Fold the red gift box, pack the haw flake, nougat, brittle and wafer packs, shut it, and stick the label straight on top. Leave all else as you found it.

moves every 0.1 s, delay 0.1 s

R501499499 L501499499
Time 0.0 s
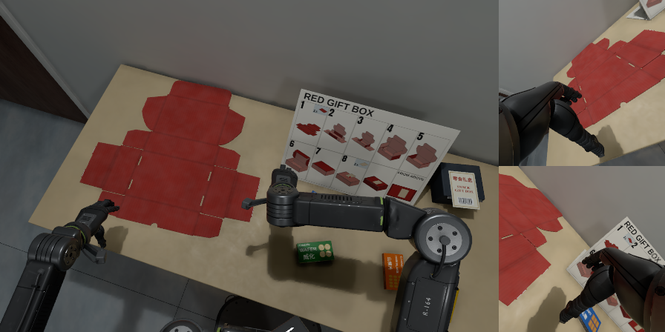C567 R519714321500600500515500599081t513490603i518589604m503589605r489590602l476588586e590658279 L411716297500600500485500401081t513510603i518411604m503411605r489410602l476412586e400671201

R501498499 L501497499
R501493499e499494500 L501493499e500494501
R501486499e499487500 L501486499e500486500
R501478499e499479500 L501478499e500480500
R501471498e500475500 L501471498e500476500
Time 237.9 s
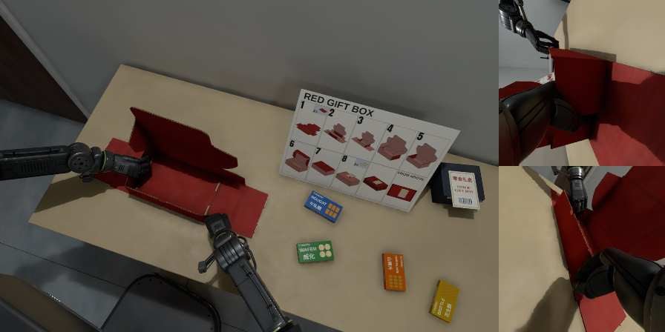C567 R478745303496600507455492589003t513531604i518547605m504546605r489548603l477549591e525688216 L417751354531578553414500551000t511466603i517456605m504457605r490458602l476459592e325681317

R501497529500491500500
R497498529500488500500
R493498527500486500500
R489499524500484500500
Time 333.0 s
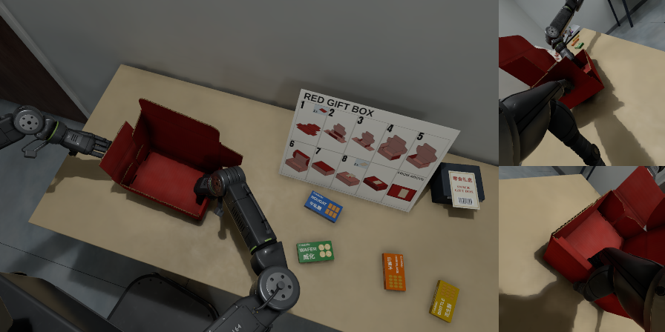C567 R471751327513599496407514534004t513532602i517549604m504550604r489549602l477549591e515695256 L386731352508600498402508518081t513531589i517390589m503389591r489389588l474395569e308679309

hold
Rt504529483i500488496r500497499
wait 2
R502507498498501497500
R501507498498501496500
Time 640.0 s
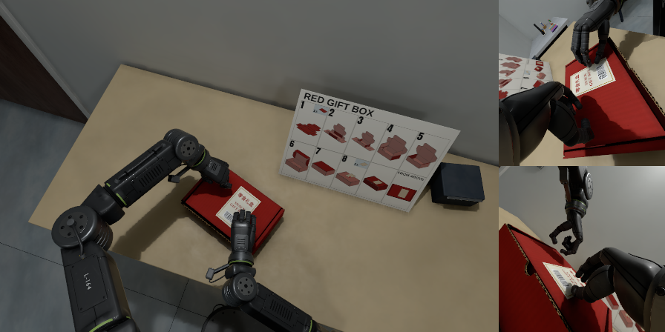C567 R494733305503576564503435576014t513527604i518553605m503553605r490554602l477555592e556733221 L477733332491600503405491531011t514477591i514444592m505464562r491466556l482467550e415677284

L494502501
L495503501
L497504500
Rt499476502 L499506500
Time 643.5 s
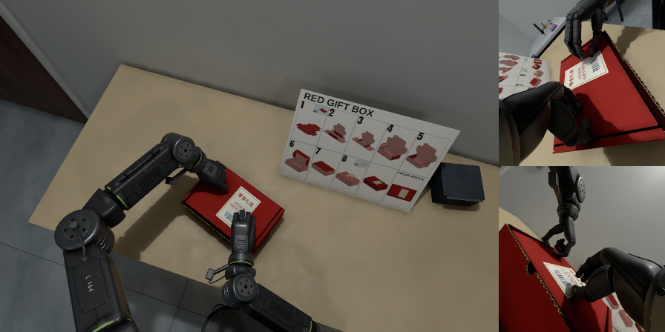C567 R494733305502576565503435576014t512526604i518553605m503553605r490554602l477555592e556733221 L475738333493600503405492531010t514477591i515446591m505464562r491466556l482467550e415680283

R495504505 Li498490506
R495504506 L499508500
R494504507t503479501 L499508500
R494505507t505481501 Li498490505
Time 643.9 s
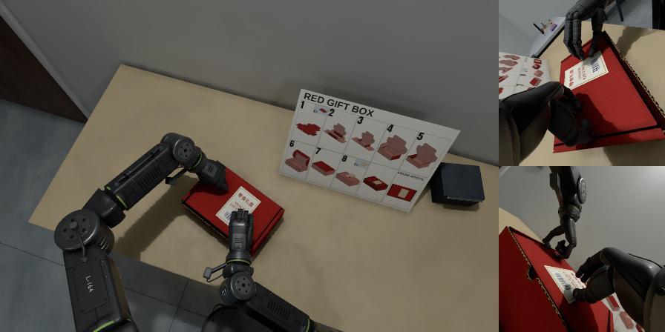C567 R493732306503576564503436576018t506522604i518553605m503553605r490554602l477555592e554732222 L475738333493600503405492531010t514477591i515445592m505464562r491466556l482467550e415680283

R493505507t508484501 L499508500i498489505
R493505507t512486502
R493504507t514488502
R493504507t514489502
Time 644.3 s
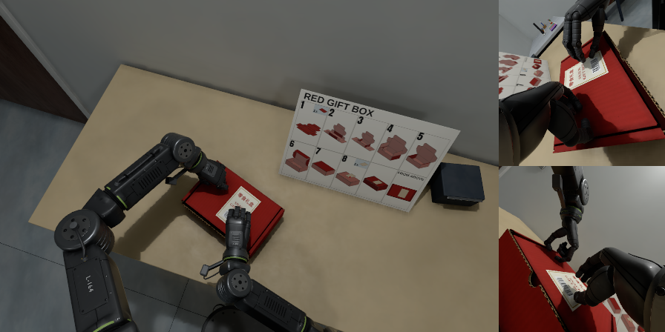C567 R490732308503577564502436577020t506520604i518553605m503553605r490554602l477555592e552732224 L475738333492600503405492531010t514477591i514445592m505464562r491466556l482467550e415680283

R493503507t513490502 Li498489505
R493503507t510492501 Li498488505
R494503506t507492501
R494503506t504493501
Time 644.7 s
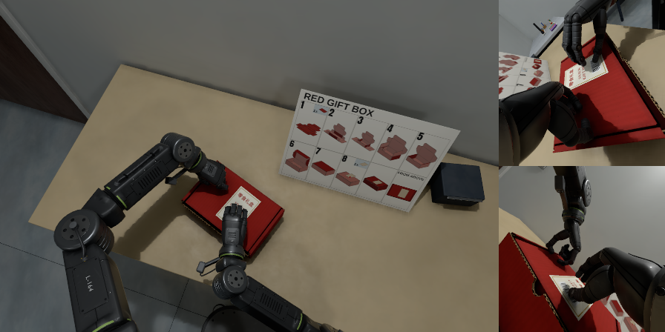C567 R488732309503577564503436577020t517521605i518553605m503553605r490554602l477555592e549731225 L475738333492600503405492531010t514477591i514445592m505464562r491466556l482467550e415680283

R494503506t502494501 L500507500
R494503506t501495501
R494503505t500496501
R495503505t499497501
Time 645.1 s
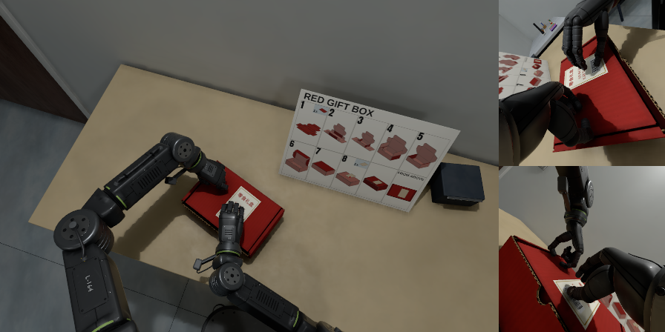C567 R486732311503577564503436577019t518522605i518553605m503553605r490554602l477555592e547730227 L475738333492600503405492531011t514477591i514444592m505464562r491466556l482467550e415680283

R496503504t498497501e499496506
Rt498497501
R499502502t497497501
Rt498497500
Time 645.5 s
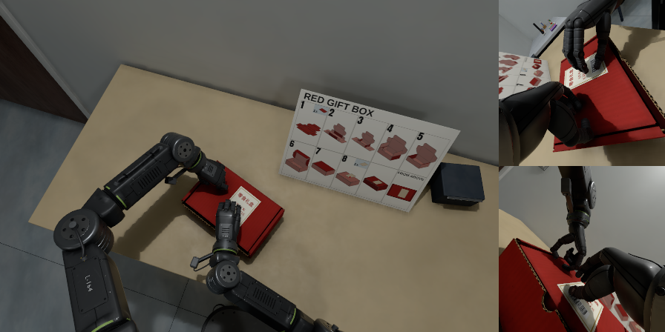C567 R484732312503577564503436577017t515523605i518553605m503553605r490554602l477555592e547729228 L475738333492600503405492531011t514477591i514444592m505464562r491466556l482467550e415680283

Rt498497500
Rt498498500
Rt498498500
hold
R502502501t498498500 Li497489505
Rt498498500
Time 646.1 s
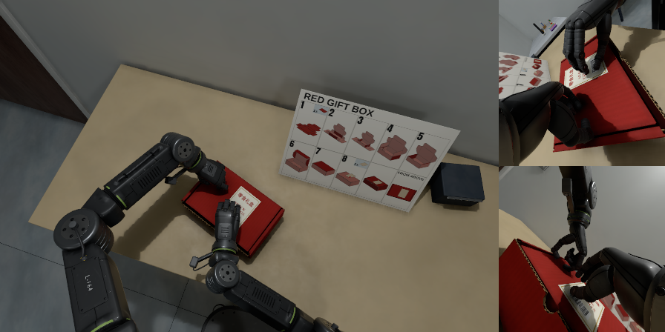C567 R484733312503577564503436577015t513525605i518553605m503553605r490554602l477555592e547729228 L475738333492600503405492531011t514477591i514444592m505464562r491466556l482467550e415680283

R502503501
Rt497498500
R501503500
R501503500
R502503501
